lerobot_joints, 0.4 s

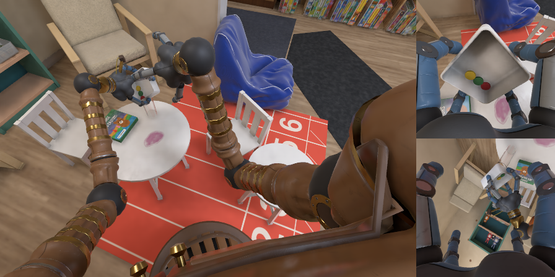R joints 2 24 -14 137 2 -109 -76, 678 -117 970, 77 13 -62, -10 99 9, 195, tips 0 -110 179, 109 0 179, 0 109 179, -109 0 179. L joints -12 34 7 78 32 -76 90, 887 -19 758, 47 -62 -63, -30 -78 55, 123, tips 0 71 178, 71 0 178, 0 -71 178, -72 0 178. Torso joints 183. Camera 89 -17 1418, 50 -22 -84, -40 -92 1
{"right_j1.pos": 1.6, "right_j2.pos": 23.7, "right_j3.pos": -14.5, "right_j4.pos": 137.0, "right_j5.pos": 2.5, "right_j6.pos": -108.6, "right_j7.pos": -76.3, "right_grip.pos": 100, "right_thumb_x.pos": 0.0, "right_thumb_y.pos": -109.6, "right_thumb_z.pos": 178.9, "right_index_x.pos": 109.4, "right_index_y.pos": -0.1, "right_index_z.pos": 179.0, "right_middle_x.pos": 0.0, "right_middle_y.pos": 109.4, "right_middle_z.pos": 179.0, "right_ring_x.pos": -109.4, "right_ring_y.pos": -0.1, "right_ring_z.pos": 179.0, "left_j1.pos": -12.2, "left_j2.pos": 34.4, "left_j3.pos": 7.1, "left_j4.pos": 77.7, "left_j5.pos": 32.2, "left_j6.pos": -75.8, "left_j7.pos": 89.5, "left_grip.pos": 63, "left_thumb_x.pos": 0.0, "left_thumb_y.pos": 71.4, "left_thumb_z.pos": 178.5, "left_index_x.pos": 71.1, "left_index_y.pos": -0.1, "left_index_z.pos": 178.4, "left_middle_x.pos": -0.2, "left_middle_y.pos": -71.4, "left_middle_z.pos": 178.5, "left_ring_x.pos": -71.6, "left_ring_y.pos": -0.4, "left_ring_z.pos": 178.4, "t1.pos": 183.2}

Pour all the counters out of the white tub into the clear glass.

{"right_j1.pos": 1.6, "right_j2.pos": 23.7, "right_j3.pos": -14.5, "right_j4.pos": 137.0, "right_j5.pos": 2.5, "right_j6.pos": -108.6, "right_j7.pos": -76.3, "right_grip.pos": 100, "right_thumb_x.pos": 0.0, "right_thumb_y.pos": -109.6, "right_thumb_z.pos": 178.9, "right_index_x.pos": 109.3, "right_index_y.pos": -0.1, "right_index_z.pos": 179.0, "right_middle_x.pos": 0.0, "right_middle_y.pos": 109.3, "right_middle_z.pos": 179.0, "right_ring_x.pos": -109.3, "right_ring_y.pos": -0.1, "right_ring_z.pos": 179.0, "left_j1.pos": -14.7, "left_j2.pos": 36.0, "left_j3.pos": 11.2, "left_j4.pos": 66.4, "left_j5.pos": 43.6, "left_j6.pos": -55.3, "left_j7.pos": 79.4, "left_grip.pos": 55, "left_thumb_x.pos": 0.0, "left_thumb_y.pos": 43.5, "left_thumb_z.pos": 173.5, "left_index_x.pos": 30.2, "left_index_y.pos": -0.8, "left_index_z.pos": 168.4, "left_middle_x.pos": 0.0, "left_middle_y.pos": -30.1, "left_middle_z.pos": 168.7, "left_ring_x.pos": -30.5, "left_ring_y.pos": 0.3, "left_ring_z.pos": 168.4, "t1.pos": 183.1}
